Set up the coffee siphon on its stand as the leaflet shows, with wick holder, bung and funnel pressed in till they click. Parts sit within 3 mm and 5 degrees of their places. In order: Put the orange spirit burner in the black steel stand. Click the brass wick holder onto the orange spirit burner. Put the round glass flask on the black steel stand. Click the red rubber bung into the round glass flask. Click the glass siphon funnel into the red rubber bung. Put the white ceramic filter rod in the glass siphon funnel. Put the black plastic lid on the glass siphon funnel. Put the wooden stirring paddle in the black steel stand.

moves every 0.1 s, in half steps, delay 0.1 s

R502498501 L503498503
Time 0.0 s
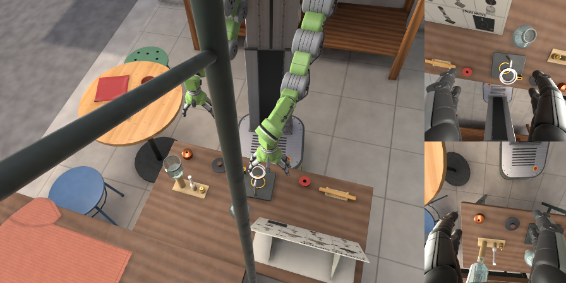C556 R446822503500600500598500483126t518426647i518574647m482574647r482426647e482785567 L520814420500600501402500518126t518574647i518426647m482426647r482574647e550771488

L517500510
L539504521499498502500
L562508533500494506500
L583512542499488511500
L594512544497484513500
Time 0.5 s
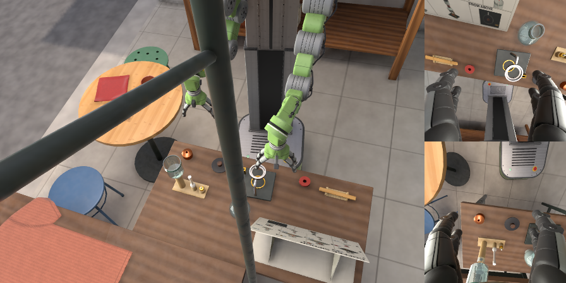C556 R446822503500600500598500483126t518426647i518574647m482574647r482426647e482785567 L529815425497600500401497515126t518574647i518426647m482426647r482574647e555778491

L595510546498480515500
L593508546498478515500
L593506546498476515500
R499500502 L591506547497474511500
L589506549496474507500
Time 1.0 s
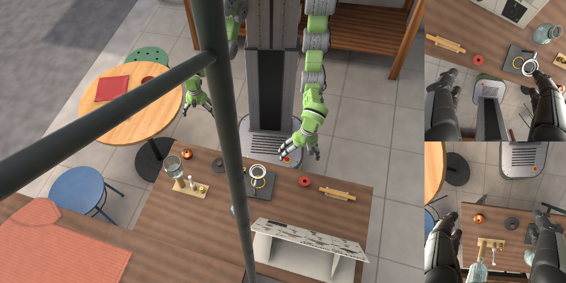C556 R447822504500600500598500483126t518426647i518574647m482574647r482426647e482785567 L553818436484598494402483496126t518574647i518426647m482426647r482574647e572790507

L588506553495476503500
L591506555496476499500
L593508554495478497500
L592510552494480493500
L587512549496482493500
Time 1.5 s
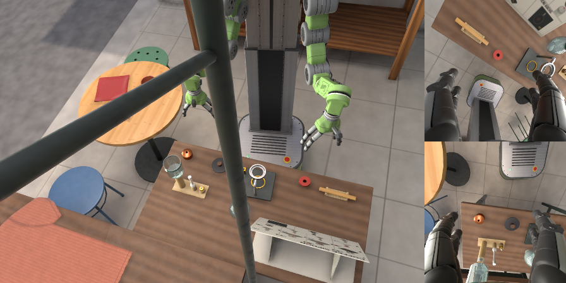C556 R446822504500600500598500483126t518426647i518574647m482574647r482426647e482785567 L578819450484597484405481476126t518574647i518426647m482426647r482574647e581796524

L581514547498486492500
L566512539498492494500
L549510529
L527506516
L512502507
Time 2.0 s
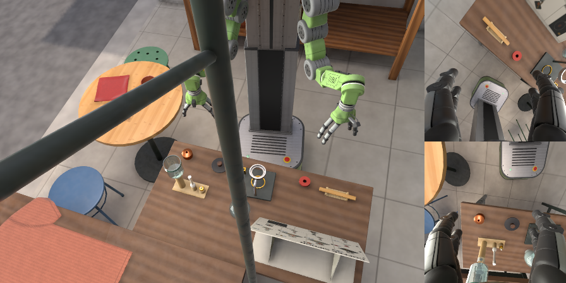C556 R446822504500600500598500483126t518426647i518574647m482574647r482426647e482785567 L595822459489598481407483468126t518574647i518426647m482426647r482574647e583799535

L503500503
hold
hold
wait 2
L501498504
hold
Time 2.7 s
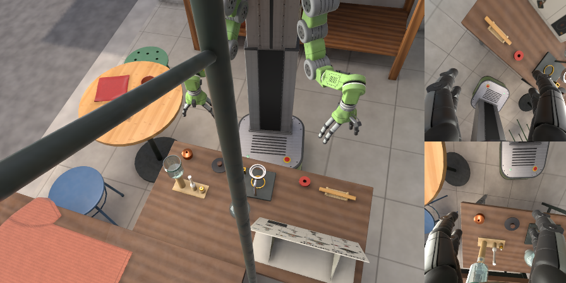C556 R446822504500600500598500483126t518426647i518574647m482574647r482426647e482785567 L596822460490598481407484468126t518574647i518426647m482426647r482574647e583799536

hold
hold
B502497500
B506487500
B513473500
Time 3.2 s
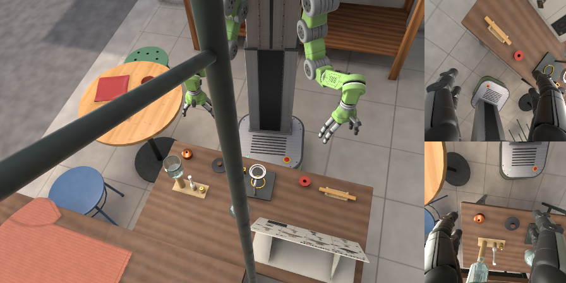C556 R446822503500600500598500483126t518426647i518574647m482574647r482426647e481785567 L595822460489598481407484468126t518574647i518426647m482426647r482574647e583799536

B519460500
B523452500
B525448500
B524450500
B521458500
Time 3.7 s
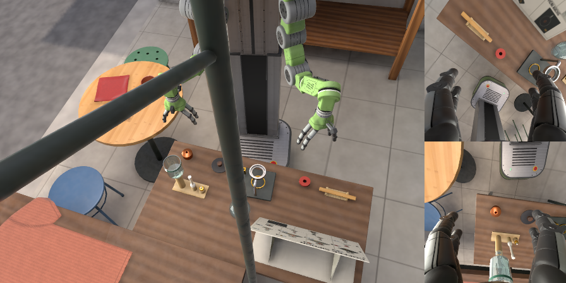C556 R420823496501600500598499482126t518426647i518574647m482574647r482426647e459786560 L569822453490598481406484468126t518574647i518426647m482426647r482574647e560799530

B515469500
B508483500
hold
hold
hold
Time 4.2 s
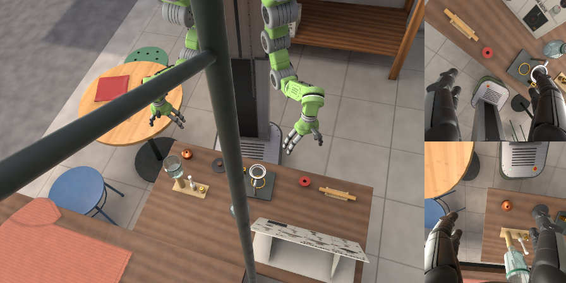C556 R408822493500600500598500482126t518426647i518574647m482574647r482426647e444785557 L558822449490598481407484468126t518574647i518426647m482426647r482574647e545799526

hold
hold
hold
hold
hold
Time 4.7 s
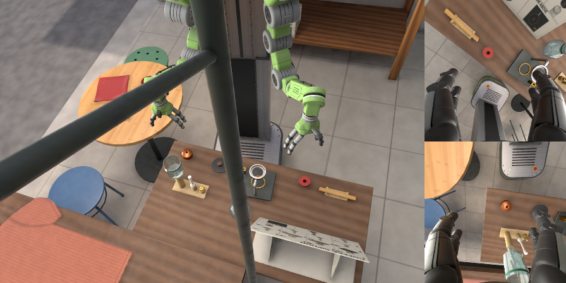C556 R408823493500600500598500483126t518426647i518574647m482574647r482426647e444785556 L558822449490598481406484468126t518574647i518426647m482426647r482574647e545799525

hold
hold
R501502502 L501502502
R498512501e499512498 L498512501e499512498
R498526501e500526500 L498524501e499526498
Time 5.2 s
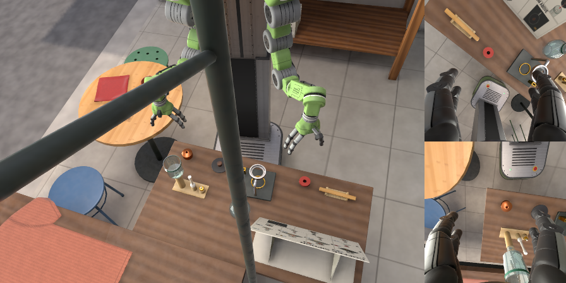C556 R409823493500600500598500483126t518426647i518574647m482574647r482426647e444786556 L558823449490598481407484468126t518574647i518426647m482426647r482574647e545799526

R501540502e500538500 L499538502e500538500
R501548502e501548502 L501548502e499546502
R501552504e500552500 L501554502e499550502
R501550502e500550500 L501550502e501548502
R501544502e500546500 L501544502e500546500
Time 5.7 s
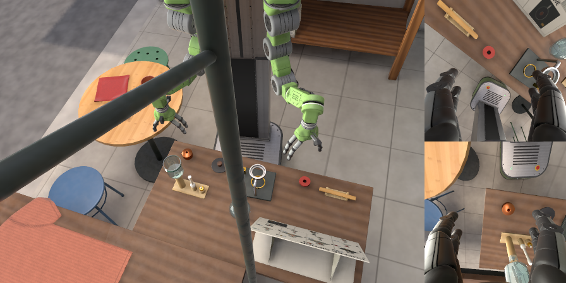C556 R409835493500600500598500483126t518426647i518574647m482574647r482426647e444796557 L558835449490598481407484468126t518574647i518426647m482426647r482574647e545809526

R501544502e500544500 L501542502e500544500
R501542502e500544500 L499542502e500544500
R501544502e500544500 L499542502e500544500
R501544502e500544500 L501542502e500544500
R501542502e500542500 L501540502e500544500
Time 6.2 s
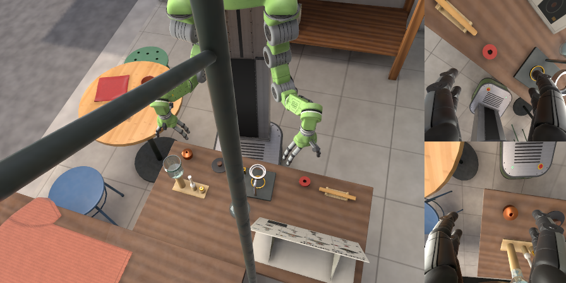C556 R409847493500600500598500483126t518426647i518574647m482574647r482426647e444808556 L558847449490598481407484468126t518574647i518426647m482426647r482574647e545821526

R499540502e500542500 L501542502e500544500
R499540502e500542500 L501540502e500542500
R501534502e500538500 L501534502e501538498
R501522502e499526498 L501522502e501530496
hold
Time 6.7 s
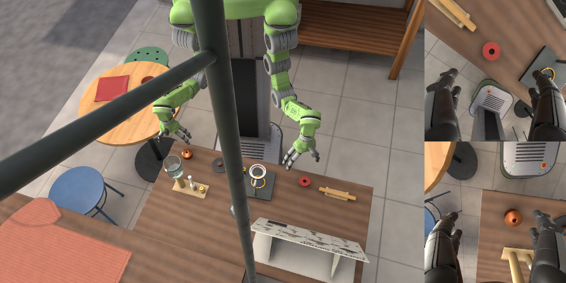C556 R409857493500600500598500483126t518426647i518574647m482574647r482426647e444820556 L558858449490598481407484468126t518574647i518426647m482426647r482574647e545832526

hold
hold
hold
R504500499
R523504492495506505500t500506500i500494500m500494500r500506500
R541506483489514513500t500512500i500489500m500489500r500511500
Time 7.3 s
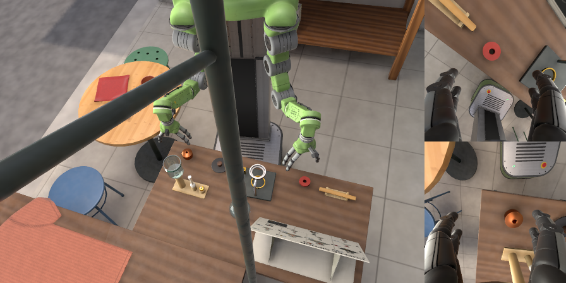C556 R409858493500600500598500482126t518426647i518574647m482574647r482426647e444821556 L558858449490598481407484468126t518574647i518426647m482426647r482574647e545834525

R549502483484522517500t500511500i500489500m500489500r500511500e510530530
R546496486482524519500t500509499i500490499m500490499r500511499e507522535
R537496490480526520500t500506500i500489500m500489500r500511500
R527494493478526518500t500505500i500489500m500489500r500511500
R518494497478526518500t500505500i500488500m500488500r500512500
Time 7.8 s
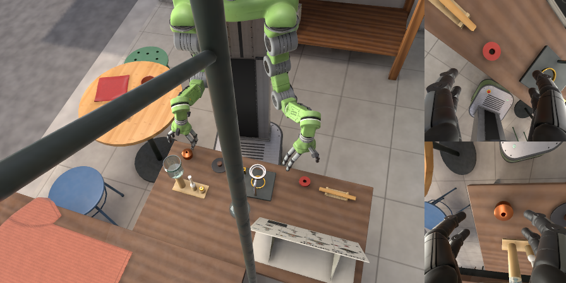C556 R420858488483598488592512464099t518442647i518557647m482557647r482443647e446828564 L558858449490598481407484468126t518574647i518426647m482426647r482574647e545835525

R514494498480528518500t500507500i500490500m500490500r500510500
R512494499479528516500t500508500i500496500m500496500r500504500
R510494499477526516500t500509500i500496500m500496500r500503500
R508496498477526516500t500499500i500495500m500495500r500505500
R506498498477528516500t500511499i500475496m500475496r500525496
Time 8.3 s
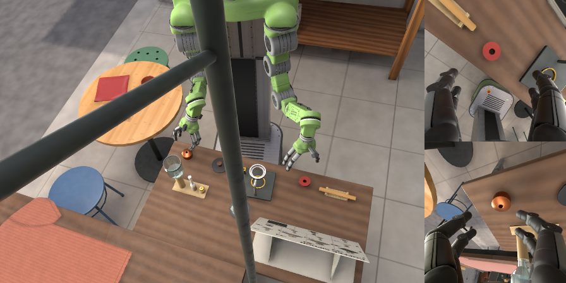C556 R423856487463590476578516439077t518453647i518545647m482545647r482455647e443832572 L558858449490598481407484468126t518574647i518426647m482426647r482574647e545835525

R504498499479528516500t500502500i500499500m500499500r500501500
R502498499479528516500t500501500i500504500m500504500r500496500
R502498499479528516500t500499500i500512501m500512501r500488501
R502498499479530514500
R500500500479530514500
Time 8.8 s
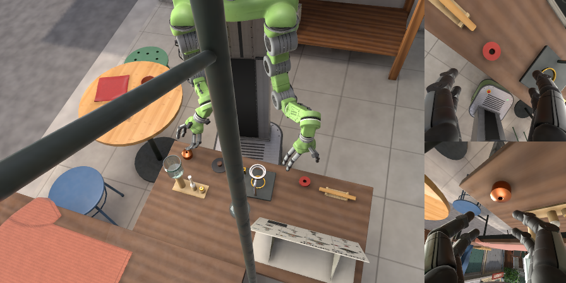C556 R423855486443577472557512419068t518456647i518540646m482540646r482460646e439834573 L558858449490598481407484468126t518574647i518426647m482426647r482574647e545835525

R500498500479530516500
R502498501482530517500
R502500501486530516500
R508506500489526515500
R514514496491520513500
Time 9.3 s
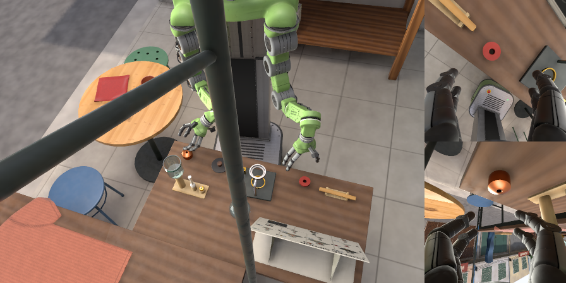C556 R423855486425563478530503405070t518457646i518543646m482543646r482457646e439835567 L558858449490598481407484468126t518574647i518426647m482426647r482574647e545835525

R514530492
R510540489499502502500
R502528493
hold
R501500502
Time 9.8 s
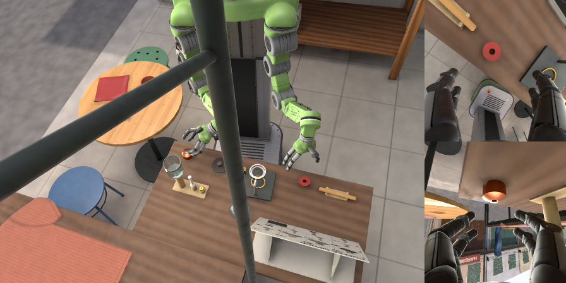C556 R426862484419557483521501402070t518457646i518543646m482543646r482457646e441836562 L558858449490598481407484468126t518574647i518426647m482426647r482574647e545835525

hold
hold
hold
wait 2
R497498503
hold
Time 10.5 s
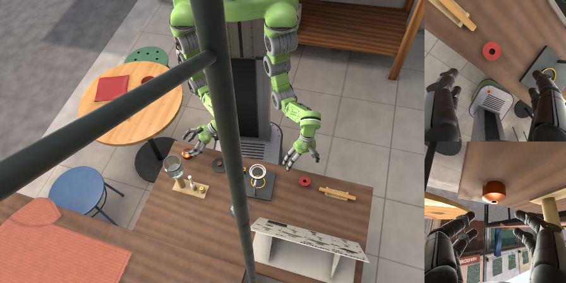C556 R426862484420557483522501402070t518457646i518543646m482543646r482457646e441836562 L558858449490598481407484468126t518574647i518426647m482426647r482574647e545835525

hold
hold
R488522501498500499500
R475544500
R473548501
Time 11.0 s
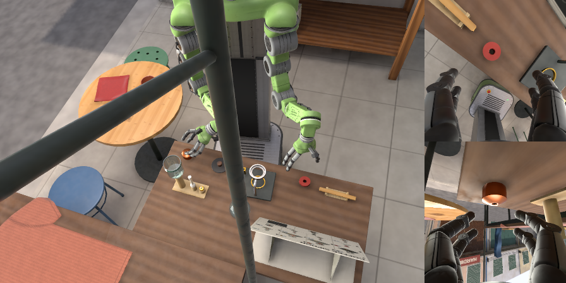C556 R424865484420557483521500402070t518457646i518543646m482543646r482457646e441837563 L558858449490598481407484468126t518574647i518426647m482426647r482574647e545835525

R478540502
R484532500
R487524499
R492512500
hold
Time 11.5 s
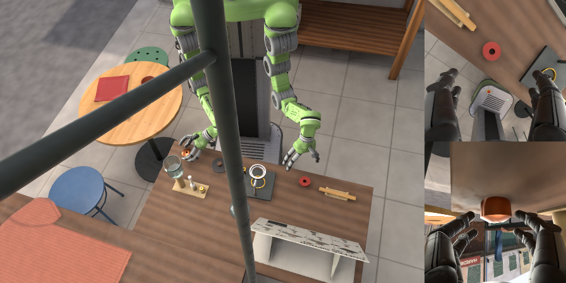C556 R419874483420557483521500402070t518457646i518543646m482543646r482457646e441838565 L558858449490598481407484468126t518574647i518426647m482426647r482574647e545835525

R501500502
hold
Rt500506500i500494500m500494500r500506500
Rt500511500i500489500m500489500r500511500
Rt500505500i500496500m500496500r500504500
Rt500505499i500492499m500492499r500508499
Rt500502500i500498500m500498500r500502500
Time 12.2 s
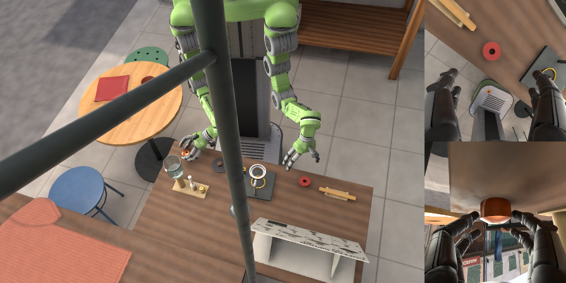C556 R419874483420558482522500402054t518465647i518535646m482535646r482465646e441838565 L558858449490598481407484468126t518574647i518426647m482426647r482574647e545835525

Rt500504500i500495500m500495500r500505500
Rt500505499i500493499m500494499r500506499
Rt500511498i500483497m500484497r500516497
Rt500517496i500475493m500477493r500523493
Rt500517496
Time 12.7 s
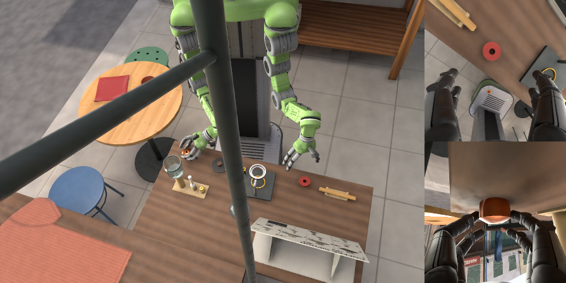C556 R419874483420558482522500402048t518468646i518532646m482526645r482474645e441838565 L558858449490598481407484468126t518574647i518426647m482426647r482574647e545835525

Ri500477494m500491498r500509498
Rt500513498i500483497m500504503r500496503
Rt500510498i500487497m500510504r500490504
Rt500508499i500489498m500511504r500489504
R501494502t500506499i500491498m500509502r500491502
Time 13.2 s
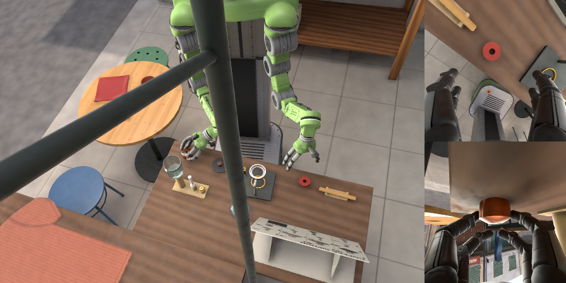C556 R419874483420558482522500402047t518469647i518532647m482514643r482486643e441838565 L558858449490598481407484468126t518574647i518426647m482426647r482574647e545835525

R505484503t500505499i500493499m500507502r500493502
R509472504t500505499i500494499m500505501r500495501
R514466505t500504499i500494499m500504501r500496501
R511472503i500495499m500503500r500497500
R507486502t500503499m500503500r500497500
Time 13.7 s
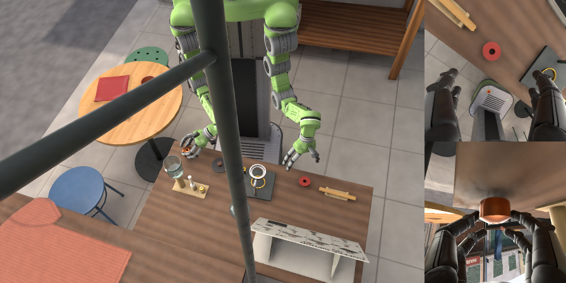C556 R421869484420558482522500402048t518468647i518532647m482525646r482475646e440838565 L558858449490598481407484468126t518574647i518426647m482426647r482574647e545835525

hold
Rt500506499i500492499m500498500r500502500
Rt500509499i500487498m500492499r500508499
Rt500512497i500483496m500489497r500511497
Rt500510498i500485497m500493498r500507498
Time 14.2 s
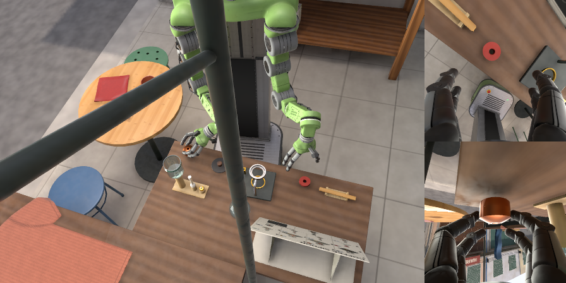C556 R422868484420558482522500402048t518468647i518532647m482524646r482476646e440838565 L558858449490598481407484468126t518574647i518426647m482426647r482574647e545835525

Rt500508499i500489498m500501500r500499500
Rt500506499i500491498m500505501r500495501
R515494500500496500500t500504499i500493499m500507502r500493502
R545488497499486498500i500494499m500506501r500494501
R568482501499474498500t500504499i500495499m500505501r500496501
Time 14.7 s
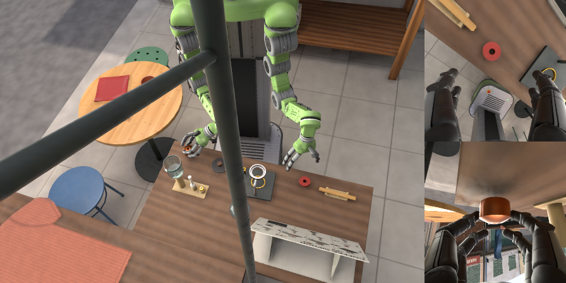C556 R423867484420558481523500403048t518468647i518532647m482522645r482478645e440838564 L558858449490598481407484468126t518574647i518426647m482426647r482574647e545835525

R581480508499466498500r500497501
R584480511499462498500i500494499m500501500r500499500
R585484511499460498500t500506499i500491499m500497500r500503500
R584490505499460498500t500507499i500490498m500496499r500504499
R584496497501460498500i500489498m500496499
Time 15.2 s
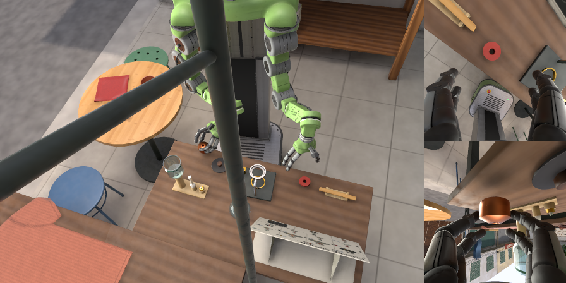C556 R444863484430558458551499414048t518468647i518532647m482526646r482474646e436837565 L558858449490598481407484468126t518574647i518426647m482426647r482574647e545835525

R584500490501460498500t500506499i500491499m500499500r500501500
R583502486501460498500t500505499i500493499m500502501r500498500
R582502483501460498500t500504499i500494499m500503501r500497501
R583504478501460498500i500494499m500503501r500497501
R584504474501460498500t500503499i500495499
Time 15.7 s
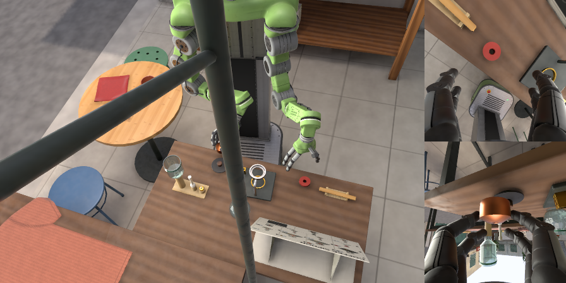C556 R467863480450560437578499437048t518468647i518532647m482525646r482476646e436837562 L558858449490598481407484468126t518574647i518426647m482426647r482574647e545835525

R586502471501460498500m500502500r500498500
R588498465501458498500t500503500r500498500
R590496458502458499500t500505500i500494499m500499500r500500499
R590494448502460499500t500508499i500490498m500495499r500505499
R586490440501462498500i500489498m500494499r500506499
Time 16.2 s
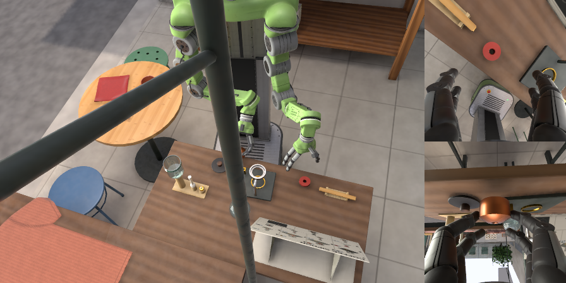C556 R491864470475561425595500469049t518468647i518532647m482527646r482473646e442838558 L558858449490598481407484468126t518574647i518426647m482426647r482574647e545835525

R573490433501466498500t500506498i500491498m500497499r500503499
R555496428500472500500t500505499i500492499m500501500r500499500
R533502429499482498500t500504499i500493499m500503501r500497501 L499498502
R513508439i500494499m500504501r500496501
R499512451t500504500i500495499
